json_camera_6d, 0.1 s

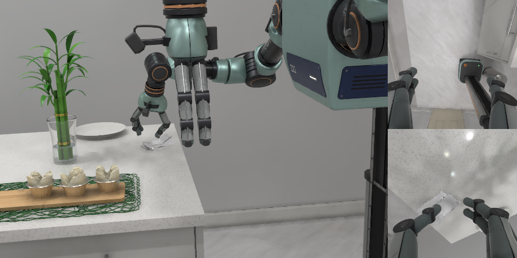R -144 7 1703, -16 81 57, -97 -24 7, 41, tips 0 -30 145, 12 28 147, -12 28 147. L -6 -10 761, 4 97 25, -12 -24 96, 126, tips 0 75 145, 12 -74 147, -12 -74 147. Camera 1415, -4 -97 -25
{"right": {"position": [-0.144, 0.007, 1.703], "rotation": [-0.196, 0.541, -0.818, -0.968, -0.241, 0.073], "gripper": 0.041, "thumb": [0.000, -0.030, 0.145], "index": [0.012, 0.028, 0.147], "middle": [-0.012, 0.028, 0.147]}, "left": {"position": [-0.006, -0.010, 0.761], "rotation": [-0.992, 0.068, -0.103, -0.117, -0.245, 0.963], "gripper": 0.126, "thumb": [0.000, 0.075, 0.145], "index": [0.012, -0.074, 0.147], "middle": [-0.012, -0.074, 0.147]}}

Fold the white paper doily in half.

{"right": {"position": [-0.155, 0.002, 1.716], "rotation": [-0.131, 0.471, -0.872, -0.987, -0.140, 0.073], "gripper": 0.044, "thumb": [0.000, -0.031, 0.145], "index": [0.012, 0.029, 0.147], "middle": [-0.012, 0.030, 0.147]}, "left": {"position": [-0.005, -0.010, 0.761], "rotation": [-0.992, 0.069, -0.103, -0.117, -0.245, 0.963], "gripper": 0.126, "thumb": [0.000, 0.075, 0.145], "index": [0.012, -0.074, 0.147], "middle": [-0.012, -0.074, 0.147]}}
